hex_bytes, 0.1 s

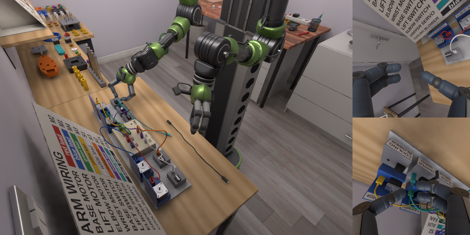R -260 619 760, -34 83 -44, 93 23 -29, 18, tips 0 -18 129, 12 17 130, -12 17 130. L 62 435 384, -14 61 -78, -10 77 63, 37, tips 0 27 129, 12 -26 131, -12 -27 130. Base. Camera 1502, 1 70 72, 100 -2 0

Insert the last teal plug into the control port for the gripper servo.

7CA8577927AC7D68D2DC48008008008008008008008008007FE8007FC800800800B59800800800800800800800800800800800800
